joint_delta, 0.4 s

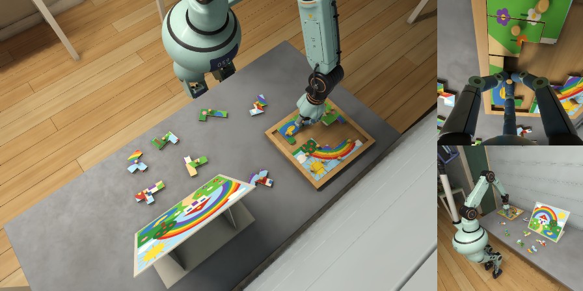R joints -4 37 105 -1 29 31, 464 35 35, 0 0 -100, 90 -44 0, 8, tips 0 -12 146, 9 5 147, -11 5 146. Torso joints 255. Base. Camera 679 -517 932, -34 25 -91, 63 78 -2

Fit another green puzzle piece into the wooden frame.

R500500500500500500512t500493500i507504500m494503500 B500500500
